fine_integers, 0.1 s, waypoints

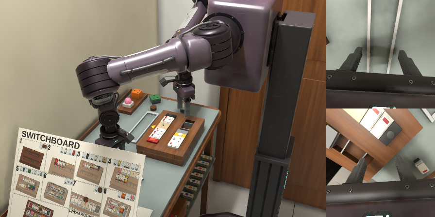R 286 -142 109, -1 0 -100, 72 -69 -1, 59. L 419 213 56, -1 0 -100, 29 96 -1, 74. Base. Camera -171 1081 935, 35 -77 -53, -91 -40 -1
28628,-14185,10869,-28825,-12329,64,5871,41920,21347,5617,-4648,-31022,71,7371,0,0,0

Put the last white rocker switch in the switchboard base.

28984,-15359,10740,-29336,-11060,70,5671,41927,21363,5605,-4844,-31030,45,7371,-33,-3,-2
